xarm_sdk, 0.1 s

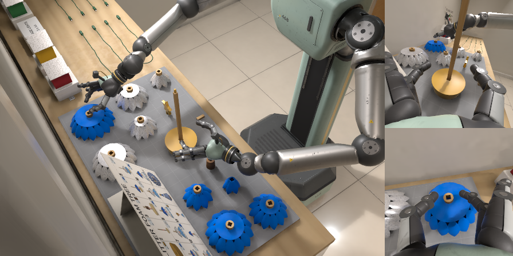R 856 -318 113, 86 -9 -50, -10 -99 0, 41, tips 0 -31 145, 23 95 135, 0 29 146, -23 98 133. L 621 53 148, 36 -93 -6, -93 -37 7, 80, tips 0 54 145, 23 -103 129, 0 -44 147, -23 -100 132. Base. Camera 1007 752 1236, -30 -53 -80, -84 54 -5
right.set_servo_cartesian([855.6, -317.8, 113.0, 179.5, -59.9, -5.4])
right.set_gripper_position(280)
right.move_thumb(0.0, -30.7, 144.5)
right.move_index(23.0, 95.5, 135.2)
right.move_middle(0.0, 28.5, 146.4)
right.move_ring(-23.0, 97.9, 133.3)
left.set_servo_cartesian([621.4, 53.0, 147.7, 131.4, -84.6, -20.0])
left.set_gripper_position(542)
left.move_thumb(0.0, 54.0, 145.0)
left.move_index(23.0, -102.6, 129.1)
left.move_middle(0.0, -44.1, 146.7)
left.move_ring(-23.0, -99.8, 131.8)
base.move(0.0, 0.0, 0.0)

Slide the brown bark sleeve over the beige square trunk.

right.set_servo_cartesian([855.5, -317.7, 113.0, 179.6, -59.8, -5.5])
right.set_gripper_position(283)
right.move_thumb(0.0, -30.5, 144.4)
right.move_index(23.0, 99.5, 131.6)
right.move_middle(0.0, 28.9, 146.5)
right.move_ring(-23.0, 102.5, 128.6)
left.set_servo_cartesian([616.5, 60.6, 141.5, 136.3, -82.2, -15.8])
left.set_gripper_position(414)
left.move_thumb(0.0, 45.0, 145.0)
left.move_index(23.0, -103.0, 129.4)
left.move_middle(0.0, -32.1, 146.7)
left.move_ring(-23.0, -102.4, 129.5)
base.move(0.0, 0.1, 0.0)
